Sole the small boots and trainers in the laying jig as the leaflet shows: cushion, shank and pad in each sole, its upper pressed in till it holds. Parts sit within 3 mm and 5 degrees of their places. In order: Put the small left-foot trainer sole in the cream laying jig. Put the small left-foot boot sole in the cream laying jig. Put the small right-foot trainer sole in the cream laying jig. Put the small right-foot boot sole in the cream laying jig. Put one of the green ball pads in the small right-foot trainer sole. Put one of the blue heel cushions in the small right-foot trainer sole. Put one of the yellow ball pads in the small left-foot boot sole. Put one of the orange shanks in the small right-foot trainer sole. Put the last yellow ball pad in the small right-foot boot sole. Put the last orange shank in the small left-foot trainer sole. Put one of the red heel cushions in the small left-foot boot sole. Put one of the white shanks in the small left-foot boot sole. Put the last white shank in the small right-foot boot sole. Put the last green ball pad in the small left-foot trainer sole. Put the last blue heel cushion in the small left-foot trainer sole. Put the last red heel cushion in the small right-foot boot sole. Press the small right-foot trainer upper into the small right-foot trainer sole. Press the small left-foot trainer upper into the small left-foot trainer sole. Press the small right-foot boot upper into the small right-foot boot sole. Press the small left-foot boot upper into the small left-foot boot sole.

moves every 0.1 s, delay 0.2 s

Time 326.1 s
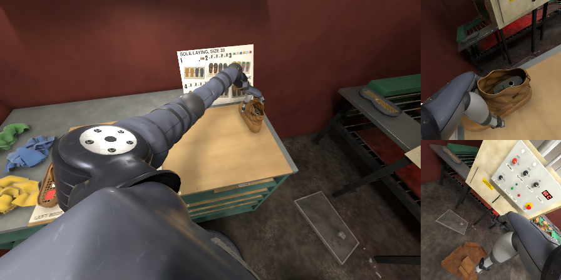C554 R641572220500600500594500534096t515488623i521606624m504606625r487607622l472604602e604551136 L555643400504598479402500480082t515502625i521406627m504404626r488404622l472404606e484589344 E545553

Lt500495501m500502500
Lt500497500i500494498m500503500r500503500l500503501
Lt500496500i500496498m500505500r500505500l500504502
Lm500505499r500505500
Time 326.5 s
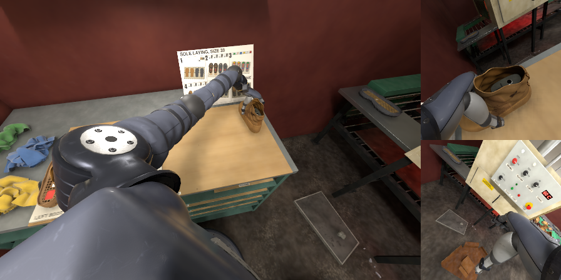C554 R641572220500600500594500534096t515488623i521606624m504606625r487607622l472604602e604551136 L555645400504598479402500480079t515499625i521405627m504406626r488405622l472404607e485590343 E545553

Lt500496500i501496498m500505500r500505500l500507502
Lt500496500m500505500r500505500l500508501
Lt500496500m500500501r500505500
Lt500496500i500491498m500499500r500505500l500504500
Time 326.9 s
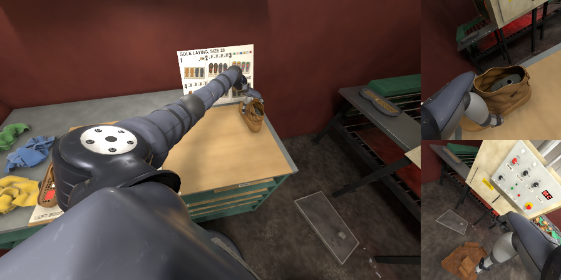C554 R641572220500600500594500534096t515488623i521606624m504606625r487607622l472604602e604551136 L555645400504598479402500480072t515495625i521405627m504411625r488411622l472411609e485590343 E545553

Lt500493500i500495499m500503500r500496500l500492499
Lt501479499i500504501m500507499
Lt502467495i499515503m500511499r500497500
Lt502466493i499515502m500512498r500501500
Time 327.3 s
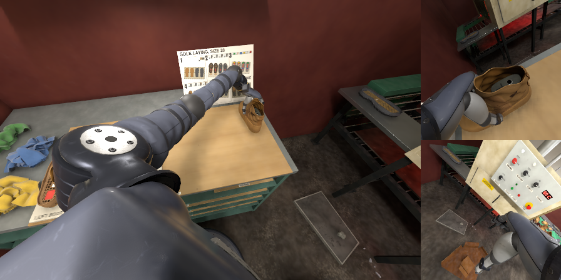C554 R641572221500600500594500534096t515488623i521606624m504606625r487607622l472604602e604551136 L555645400504598479402500480070t515491625i521402627m504410626r488410622l472408608e485590343 E545553

Lt501468493i500512501m500518498r500505500l500502501
Lt501468493r500506500
Lm501519498
Lm501519497
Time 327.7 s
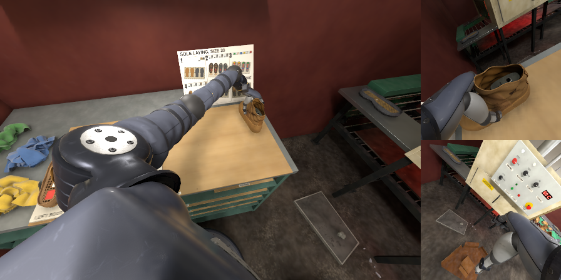C554 R641572221500600500594500534096t515488623i521606624m504606625r487607622l472604602e604551136 L555645400504598479402500480063t516488625i521410628m504409626r487411622l472409609e485590343 E545553

Lt501467492r500505500
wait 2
L501499500
L501494501
L500487501
L500481500
L500480499t499467493r501505500
